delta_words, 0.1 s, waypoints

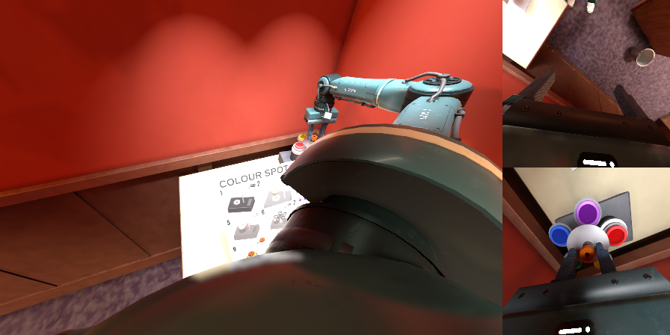R 271 404 603, 3 100 -1, -100 3 -8, 36. L -417 89 52, 0 100 0, -64 0 -77, 110. Base. Head -50 44. Camera 579, 0 70 72, 100 0 0

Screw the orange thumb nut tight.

R right 0 tipaway 0 close 36 L down 1 B500500500 E502500
